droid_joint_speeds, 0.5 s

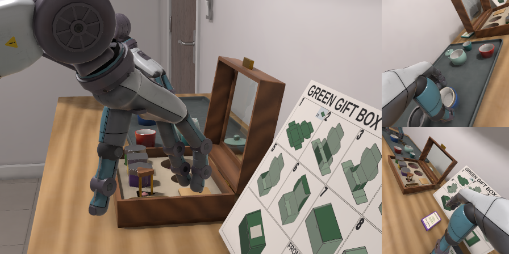R joints 95 88 -48 99 105 -70 -22, 647 -565 165, 0 0 -100, 85 53 0, 119, tips 21 -14 152, 30 130 154, 6 130 155. L joints 145 72 -117 106 94 -45 2, 742 373 62, 1 -1 -100, -86 50 -2, 68, tips 21 -13 153, 30 -102 155, 6 -101 154. Torso joints 353. Base. Camera 582 -1235 423, 17 95 -26, 98 -17 1

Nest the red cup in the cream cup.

[0.00, 0.00, 0.00, 0.00, 0.00, 0.00, 0.00, 0.00, 0.000, 0.000, 0.000, 0.000, 0.000, 0.000, 0.000, 0.000, 0.000, 0.03, 0.00, 0.05, 0.01, 0.02, -0.07, 0.02, 0.42, 0.000, -0.004, 0.000, 0.000, 0.000, 0.000, 0.000, 0.000, 0.000, 0.000, 0.000, 0.000, 0.000]
